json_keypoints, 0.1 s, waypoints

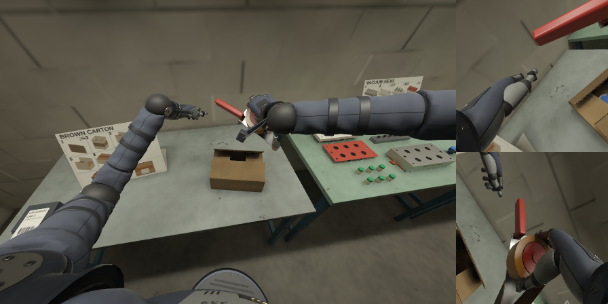R 622 -23 1177, 55 -14 -83, 74 54 40, 96, tips 15 -11 123, 21 107 123, 4 106 125, -12 103 122, -28 102 103. L 641 249 1095, 18 -3 -98, -98 10 -18, 0, tips 64 -95 80, 24 -81 105, 5 -84 111, -14 -78 106, -31 -69 91. Base. Head 9 47. Camera 129 13 1511, 67 11 -73, 16 -99 0
{"right": {"points": [556.1, -5.9, 1276.0, 578.6, -54.4, 1154.0, 664.4, 8.8, 1199.8], "thumb": [15.4, -11.2, 122.9], "index": [21.3, 106.8, 123.1], "middle": [4.4, 106.2, 125.4], "ring": [-12.0, 103.3, 122.1], "little": [-28.0, 101.8, 103.3]}, "left": {"points": [619.7, 252.0, 1213.3, 631.7, 249.8, 1093.5, 651.3, 247.8, 1097.2], "thumb": [64.0, -95.3, 79.6], "index": [23.5, -80.6, 104.6], "middle": [4.6, -84.2, 110.9], "ring": [-13.6, -78.2, 105.8], "little": [-31.3, -68.8, 91.3]}, "base": [0.0, 0.0, 0.000], "head": [0.158, 0.820]}

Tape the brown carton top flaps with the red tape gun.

{"right": {"points": [538.8, -22.3, 1283.6, 595.7, -74.7, 1177.0, 663.1, -18.3, 1240.2], "thumb": [11.8, 16.7, 125.0], "index": [19.3, 79.7, 127.1], "middle": [5.5, 89.8, 126.8], "ring": [-10.5, 92.2, 124.2], "little": [-27.9, 101.8, 103.5]}, "left": {"points": [621.8, 221.3, 1220.2, 645.8, 248.0, 1105.3, 664.5, 242.6, 1109.7], "thumb": [64.0, -95.2, 79.7], "index": [23.5, -80.4, 104.5], "ring": [-13.6, -78.1, 105.8], "little": [-31.3, -68.7, 91.2]}, "head": [0.149, 0.819]}
